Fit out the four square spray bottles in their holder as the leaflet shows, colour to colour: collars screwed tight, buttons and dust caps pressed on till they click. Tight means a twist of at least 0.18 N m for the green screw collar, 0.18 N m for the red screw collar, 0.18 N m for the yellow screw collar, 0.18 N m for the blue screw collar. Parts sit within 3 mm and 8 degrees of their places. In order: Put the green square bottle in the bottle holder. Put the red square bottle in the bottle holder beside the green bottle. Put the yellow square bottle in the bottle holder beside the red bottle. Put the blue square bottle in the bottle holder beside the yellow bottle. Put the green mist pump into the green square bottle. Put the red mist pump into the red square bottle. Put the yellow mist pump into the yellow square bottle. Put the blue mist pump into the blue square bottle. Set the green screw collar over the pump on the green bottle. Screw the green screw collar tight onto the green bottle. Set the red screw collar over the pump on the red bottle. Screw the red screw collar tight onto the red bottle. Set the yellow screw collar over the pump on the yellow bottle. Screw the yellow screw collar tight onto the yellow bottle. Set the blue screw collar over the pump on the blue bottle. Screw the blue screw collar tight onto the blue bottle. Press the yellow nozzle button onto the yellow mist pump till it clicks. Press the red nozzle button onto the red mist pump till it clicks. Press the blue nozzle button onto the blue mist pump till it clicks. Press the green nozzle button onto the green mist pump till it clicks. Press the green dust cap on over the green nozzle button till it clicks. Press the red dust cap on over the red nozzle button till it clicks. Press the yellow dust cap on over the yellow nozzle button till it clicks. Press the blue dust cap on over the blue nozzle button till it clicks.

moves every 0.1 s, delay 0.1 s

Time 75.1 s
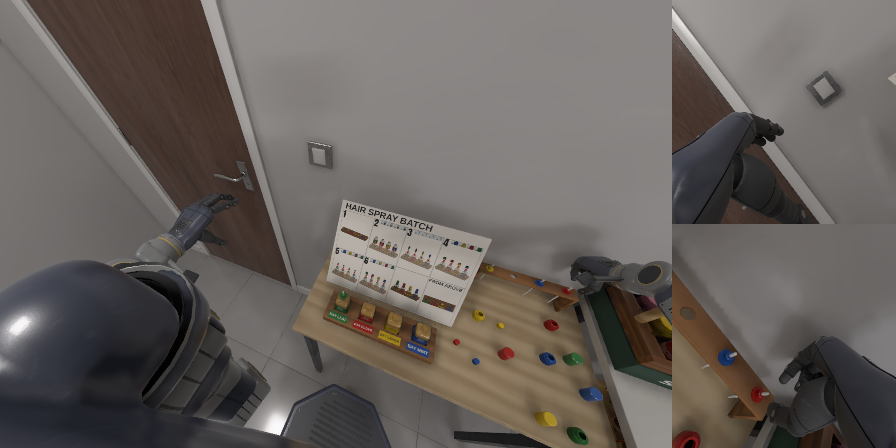C548 R678648324526596495519500598014t515526624i515568626m506544574r490541566l479539559e628581232 L432609347526571566474571434096t515512623i521394624m504394625r487393622l472396602e457634258

R498513500t500507498i501492498m500500498r500500497l500501499
R499515500t500501500i500498500m499500500r500500499l500501500
R499513500t500503499i500496499m500500498r500500499l500500499
R499509500t500504499i500496499m500500497r500500497l500500497
R499505500t500498501i500502501m500500501r500500501l500500501
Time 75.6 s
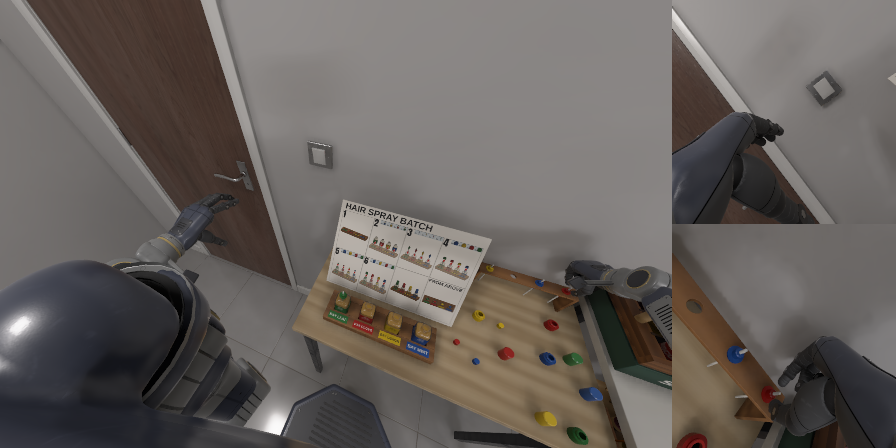C548 R678654324526596495519500598008t515530623i515563625m506544573r490541565l479539559e626584234 L432609347526571566474571434096t515512623i521394624m504394625r487393622l472396602e457634258

R499502499
Rl500500502
Rl500500501
hold
Rt500505500i500495500
R499500499i500494500
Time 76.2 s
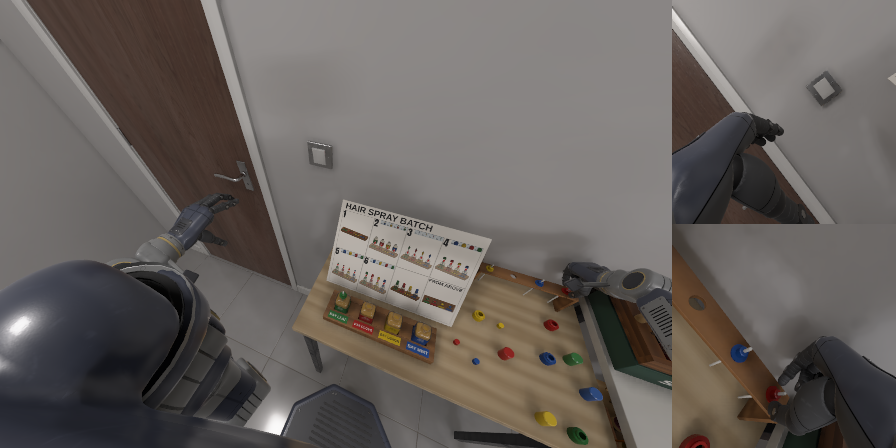C548 R678656324526596495519500598011t515528624i515565626m506544574r490541566l478539560e626585235 L432609347526571566474571434096t515512623i521394624m504394625r487393622l472396602e457634258

R500501499t500505500i500493500
R500501499t500504500i501493500
Rt500504500i501493500
R499500499t500502499i501496498
Rt501507498i501492497m500500498r500500498l501500498
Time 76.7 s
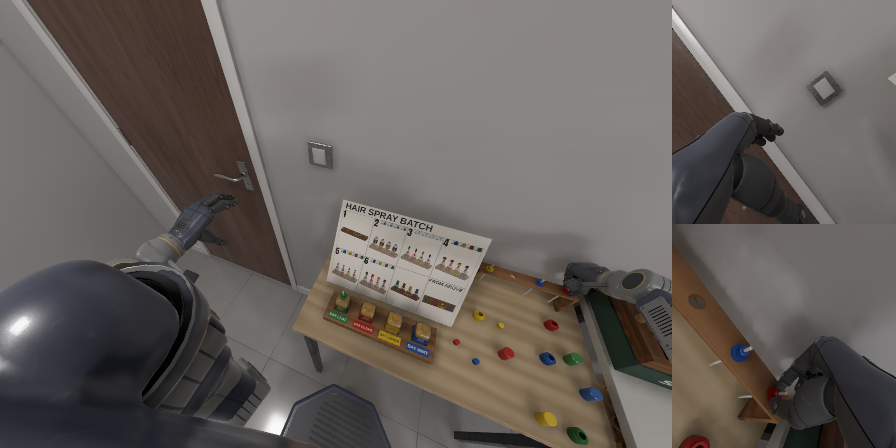C548 R678656324526596495519500598002t515534625i516557627m506544574r490541566l478539560e626586235 L432609347526571566474571434096t515512623i521394624m504394625r487393622l472396602e457634258

Rt501508497m500500497r500500497
Rt501509497i501492497m500500497r500500497l501500497
R499499499t501508498m500500497r500500497
R499495499m500500497r500500497l500500498
R500488500m500500497r500500497l500500498e503491500
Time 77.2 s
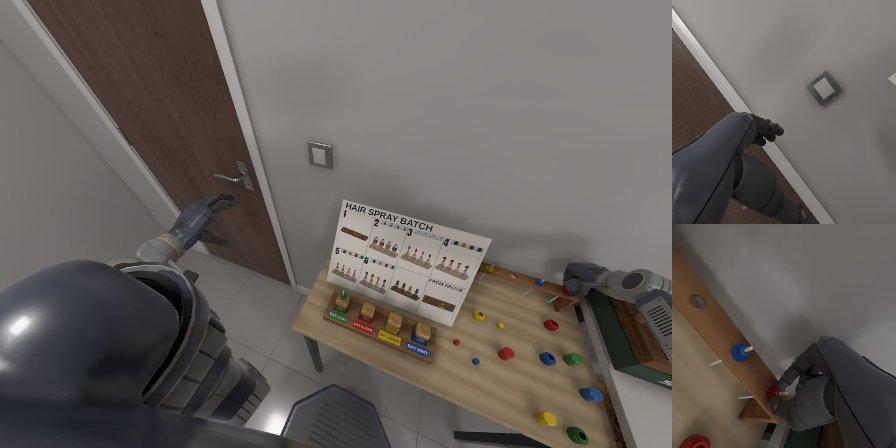C548 R678656324526596495519500598001t515534624i516556626m506544570r490540562l479539556e626586235 L432609347526571566474571434096t515512623i521394624m504394625r487393622l472396602e457634258

R501480500
R500475500i501492498m500500497r500501498l500501498
R499473499
R498475498
R498484498m500501498r499501498l500501499
